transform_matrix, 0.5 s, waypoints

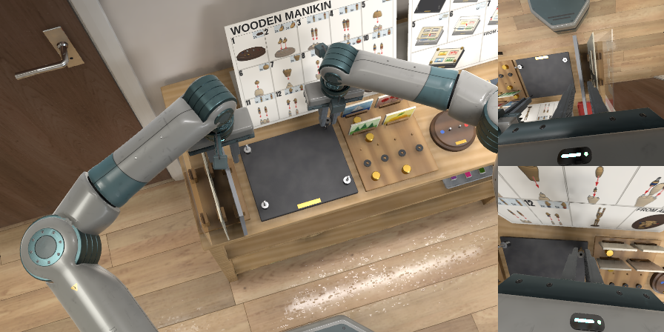R 717 -155 66, 0 0 -100, -8 -100 0, 17. L 621 125 234, 0 0 -100, -1 100 0, 32. Base. Camera 218 136 1233, 35 -5 -94, -28 -96 -5
right matrix: 0.997 -0.080 -0.002 0.717 -0.080 -0.997 0.002 -0.155 -0.002 -0.002 -1.000 0.066; gripper: 0.017
left matrix: -1.000 -0.010 -0.005 0.621 -0.010 1.000 -0.002 0.125 0.005 -0.002 -1.000 0.234; gripper: 0.032
base: 0.000 0.000 0.000

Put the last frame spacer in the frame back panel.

right matrix: 0.997 -0.080 -0.001 0.717 -0.080 -0.997 0.002 -0.154 -0.001 -0.002 -1.000 0.058; gripper: 0.000
left matrix: -1.000 -0.010 -0.004 0.620 -0.010 1.000 -0.001 0.125 0.004 -0.001 -1.000 0.234
